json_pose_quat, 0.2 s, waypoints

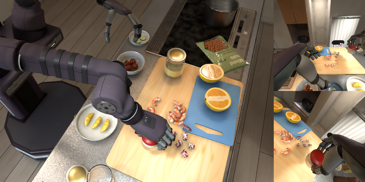R 844 -189 187, 1 0 -100, 98 21 1, 55, tips 14 9 140, 21 79 141, 4 79 140, -12 74 136, -27 76 121. L 601 99 266, 30 -52 -80, -94 -30 -16, 90, tips 15 11 140, 21 -95 141, 4 -94 141, -12 -95 136, -27 -98 120. Camera 920 -481 874, -23 52 -82, 91 41 0
{"right": {"position": [0.844, -0.189, 0.187], "rotation": [0.005, 0.630, 0.777, 0.005], "gripper": 0.055, "thumb": [0.014, 0.009, 0.140], "index": [0.021, 0.079, 0.141], "middle": [0.004, 0.079, 0.140], "ring": [-0.012, 0.074, 0.136], "little": [-0.027, 0.076, 0.121]}, "left": {"position": [0.601, 0.099, 0.266], "rotation": [0.121, 0.751, -0.581, 0.291], "gripper": 0.090, "thumb": [0.015, 0.011, 0.140], "index": [0.021, -0.095, 0.141], "middle": [0.004, -0.094, 0.141], "ring": [-0.012, -0.095, 0.136], "little": [-0.027, -0.098, 0.120]}}

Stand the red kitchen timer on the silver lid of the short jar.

{"right": {"position": [0.828, -0.167, 0.204], "rotation": [0.005, 0.602, 0.799, 0.005], "gripper": 0.040, "thumb": [0.016, 0.027, 0.138], "index": [0.020, 0.065, 0.138], "middle": [0.004, 0.073, 0.139]}, "left": {"position": [0.612, 0.089, 0.253], "rotation": [0.148, 0.748, -0.539, 0.359], "thumb": [0.015, 0.011, 0.139], "ring": [-0.013, -0.095, 0.136], "little": [-0.027, -0.098, 0.121]}}
